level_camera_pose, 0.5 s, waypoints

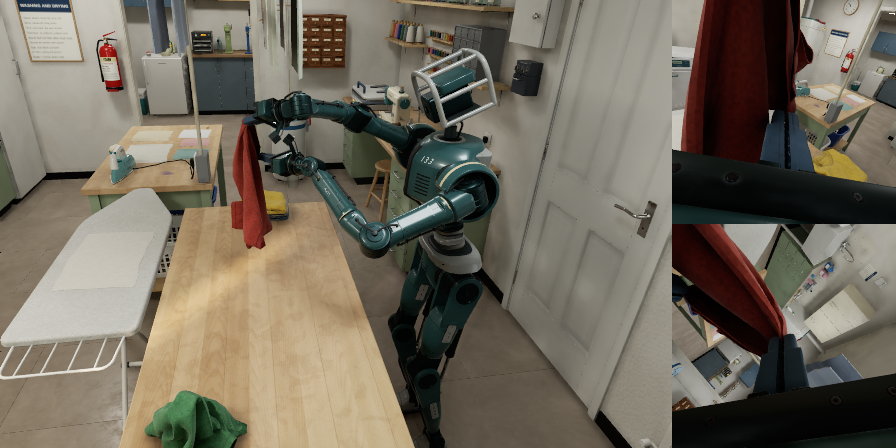R -257 365 1388, -80 34 49, -60 -47 -65, 4. L -228 493 1434, -82 4 57, 57 0 82, 2. Base. Camera 1790, 1 46 89, 100 -2 0
R436591597420534549440453435004 L443623609418504557557500582002 B500500500

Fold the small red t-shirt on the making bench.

R436591597420534549440453435000 L443623608418504557557500582000
